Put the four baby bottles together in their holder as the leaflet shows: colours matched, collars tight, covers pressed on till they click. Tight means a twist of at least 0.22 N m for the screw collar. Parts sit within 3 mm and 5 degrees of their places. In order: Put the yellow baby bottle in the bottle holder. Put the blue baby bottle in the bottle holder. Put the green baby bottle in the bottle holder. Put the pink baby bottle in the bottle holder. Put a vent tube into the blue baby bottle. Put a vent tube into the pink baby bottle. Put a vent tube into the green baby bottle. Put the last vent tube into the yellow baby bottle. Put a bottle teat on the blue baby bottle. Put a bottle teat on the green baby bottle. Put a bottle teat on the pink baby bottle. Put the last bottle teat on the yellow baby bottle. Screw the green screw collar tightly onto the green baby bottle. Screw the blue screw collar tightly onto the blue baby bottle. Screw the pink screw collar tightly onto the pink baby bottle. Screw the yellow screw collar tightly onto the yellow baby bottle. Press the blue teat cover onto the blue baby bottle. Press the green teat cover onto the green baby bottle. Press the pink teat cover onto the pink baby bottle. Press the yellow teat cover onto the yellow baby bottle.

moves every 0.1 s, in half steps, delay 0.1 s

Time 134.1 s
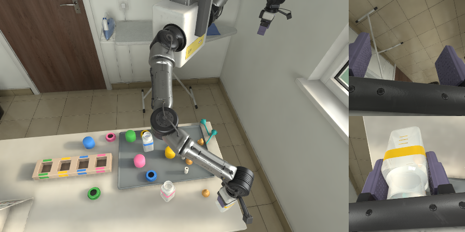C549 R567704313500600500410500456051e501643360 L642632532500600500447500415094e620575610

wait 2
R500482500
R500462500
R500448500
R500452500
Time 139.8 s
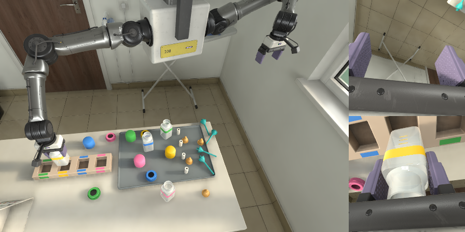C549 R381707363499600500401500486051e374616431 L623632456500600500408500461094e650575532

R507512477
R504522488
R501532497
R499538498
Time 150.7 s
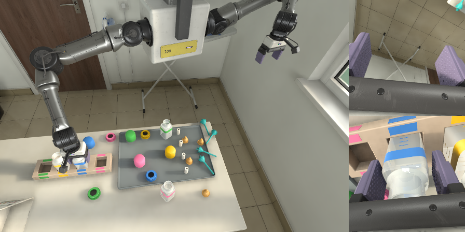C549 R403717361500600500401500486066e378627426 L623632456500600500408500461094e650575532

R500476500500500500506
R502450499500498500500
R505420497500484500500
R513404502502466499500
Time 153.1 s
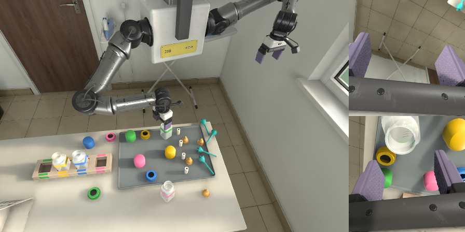C549 R498702408499600500565500424072e417658399 L623632456500600500408500461094e650575532

R500500500502500499500
hold
R497500499
R500502500
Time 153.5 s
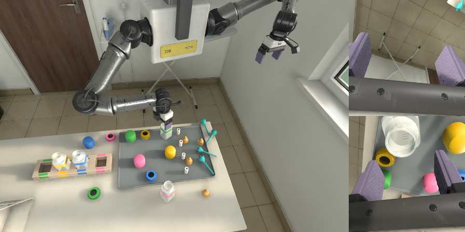C549 R499702408499600500565501424072e418659399 L623632456500600500408500461094e650575532

R507512508
R515524517
R521538523
R522548524
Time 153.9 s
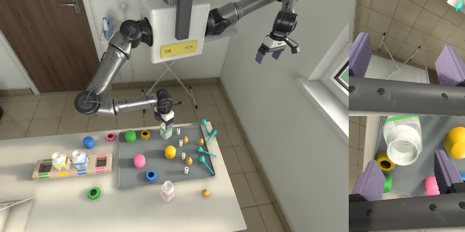C549 R500705410499600500565501424072e419661399 L623632456500600500408500461094e650575532

R515552517497500499500
R507550508497500499472
R503536501
R500522500
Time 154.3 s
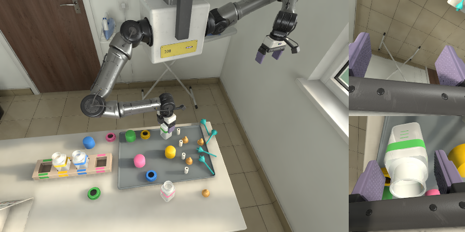C549 R503715413499600499565500424072e422667401 L623632456500600500408500461094e650575532

R501508502
R500502500
hold
hold
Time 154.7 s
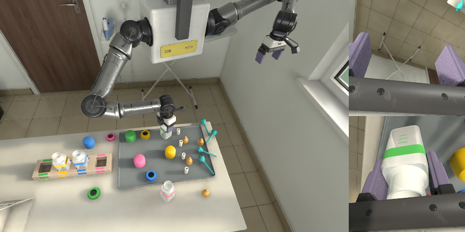C549 R503717413500600499565500424051e422668402 L623632456500600500408500461094e650575532

hold
R500482500500502500490
R500460500
R500440500
R500434500
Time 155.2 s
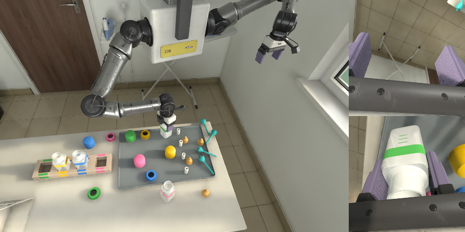C549 R503713413500600499564499424051e422666401 L623632456500600500408500461094e650575532

R501446502
R501466502
R501484502
hold
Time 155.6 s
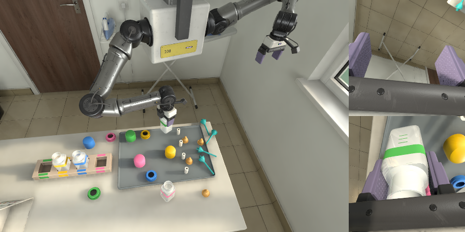C549 R503703413500600499564500423051e423663398 L623632456500600500408500461094e650575532

hold
hold
R480488491500502500500
R455476480500504500500
R418470465500508500500
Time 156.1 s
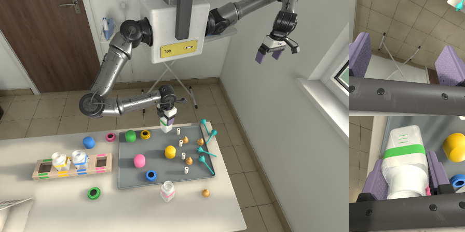C549 R502701413500600499564500423051e422662398 L623632456500600500408500461094e650575532

R393472457500510500500
R376474453501512502500
R373474455501512502500
R373474455500512500500
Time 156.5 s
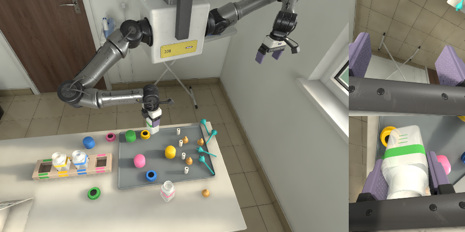C549 R482695405499600499559500419051e401648405 L623632456500600500408500461094e650576533

R373478455500512500500
R372482454500512500500
R372482454500512500500
R372480454500512500500
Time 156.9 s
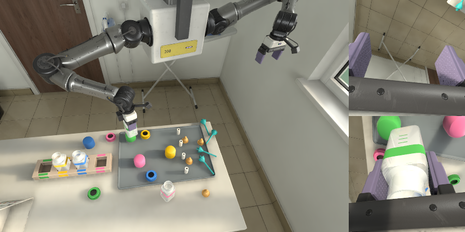C549 R456691395500600500552500414051e380628421 L623632456500600500408500461094e650576533

R369478453498512501500
R371478452498512501500
R374478450500512500500e482452551
R376478449500512500500
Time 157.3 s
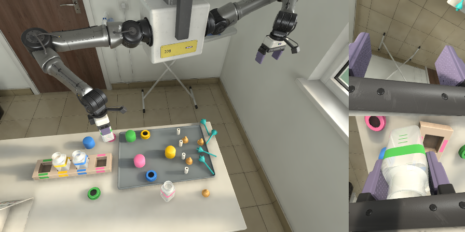C549 R429686385500600500544500410051e372610435 L623632456500600500408500461094e650576532

R376480449498510501500
R373482453499510503500
R372484451501512502500
R373486448500512500500
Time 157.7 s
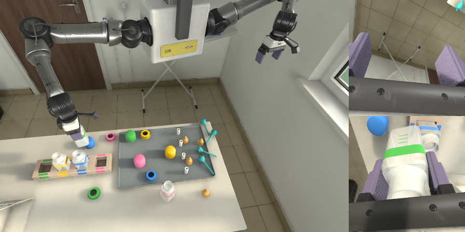C549 R403682374500600500537500407051e370604442 L623632456500600500408500461094e650575532

R372488447500512500500
R374502450499514503500
R379524454499516503500
R396560463500516500500
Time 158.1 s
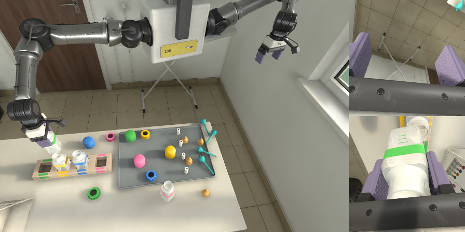C549 R377680363500600500528500404051e371606440 L623632456500600500408500461094e650575532

R413588468500516500500
R443602479499514503500
R469598488499512503500
R488574496
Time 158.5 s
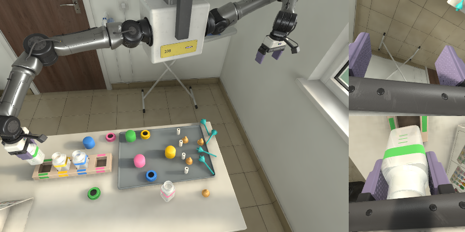C549 R358695357500600500518500402051e375618430 L623632456500600500408500461094e650575532

R498548497501504502500
R501522497
hold
hold
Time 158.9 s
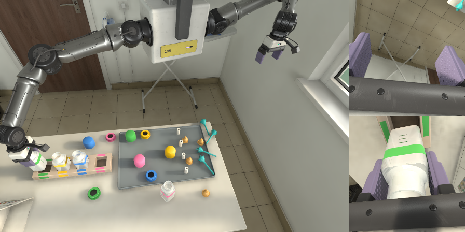C549 R356706356499600500514500401051e377624426 L623632456500600500408500461094e650575532

R517502501
R529506501
R524516502
R510528501
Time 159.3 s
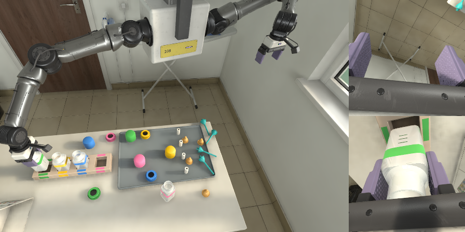C549 R359707356499600500514500401051e377623426 L623632456500600500408500461094e650575532

R502536499
R500536500
R500530500
R498522501
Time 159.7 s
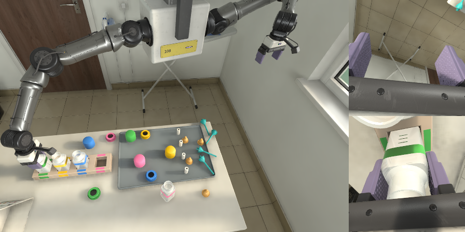C549 R360713356499600500514500401051e378627425 L623632456500600500408500461094e650575532

R500512500
R500504500
hold
hold
R500500500500500500515
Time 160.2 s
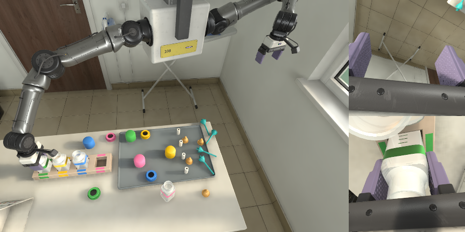C549 R360716356499600500514500401051e379629424 L623632456500600500408500461094e650575532

hold
hold
hold
hold
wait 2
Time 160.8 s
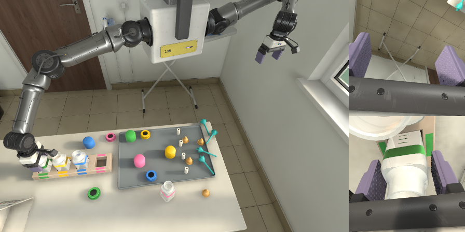C549 R360716356499600500514500401066e379629424 L623632456500600500408500461094e650575532

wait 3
R500478500500500500506
R502452499
R508426498500506500500
R526420496500514500500
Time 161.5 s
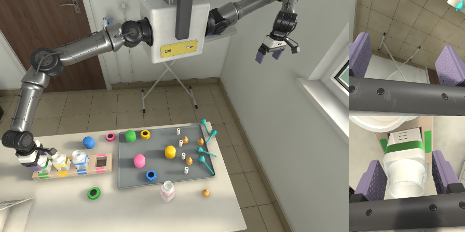C549 R361712356499600500514500401066e378626425 L623632456500600500408500461094e650575532

R564428490499522498500
R600448484502526499500
R624468477502528499500
R632482474500526500500
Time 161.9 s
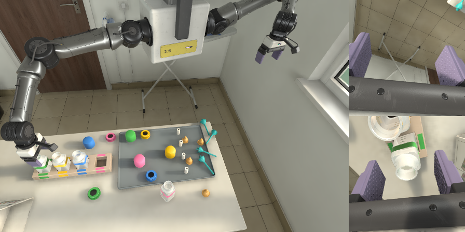C549 R372697354499600500500500400072e375619429 L623632456500600500408500461094e650575532

R636494474499526498500
R637502476501526497500
R637504476502524499500
R637504476500524500500e538536447
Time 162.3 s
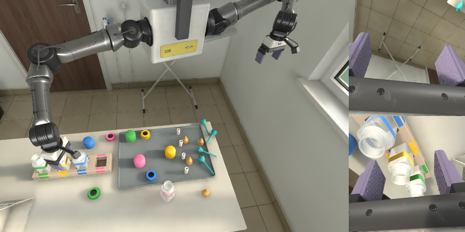C549 R400695349500600500481500402072e378623424 L623632456500600500408500461094e650575532

R635504477500524500500
R635502477500524500500
R637504480500524500500
R637502480499524498500
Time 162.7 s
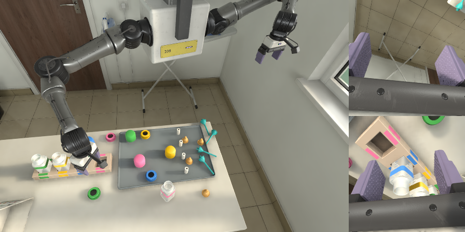C549 R428696345499600500465500407072e387631413 L623632456500600500408500461094e650575532

R636504478499524498500
R633506476500524500500
R634508478500524500500
R633506480500524500500e592528444
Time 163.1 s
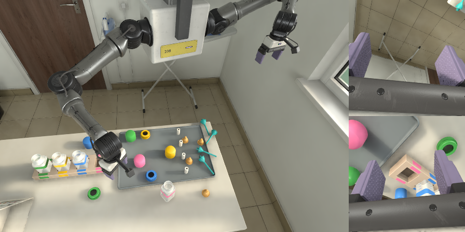C549 R457697340500600500449500414072e402640401 L623632456500600500408500461094e650575532

R633506480500524500500
R631506477500524500500
R626512477499524498500
R612516481500522500500
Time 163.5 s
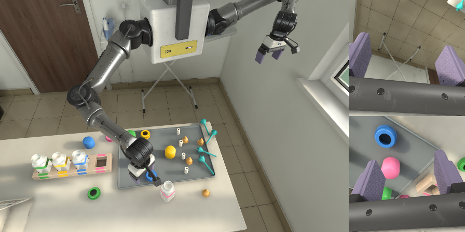C549 R484698336499600500435500424072e423646390 L623632456500600500408500461094e650576532

R579522487500518500500
R545522494500512500500
R515516498499506498500
hold
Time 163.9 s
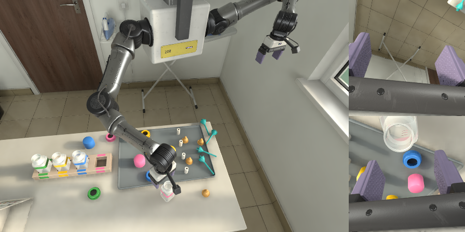C549 R502702333500600501425500434072e439650386 L623632456500600500408500461094e650576532

hold
R500500500
R502502499
R509512492
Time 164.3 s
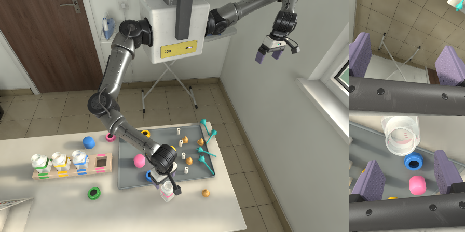C549 R502703333500600500425500434072e440650386 L623632456500600500408500461094e650576532

R516524483500498500500
R522538475
R524550474499496503500
R516554481
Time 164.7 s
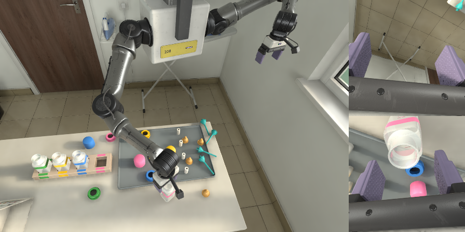C549 R505707330500600501425501434072e445652386 L623632456500600500408500461094e650576532

R511552491500498500472
R503538498
R498522501
R499508498
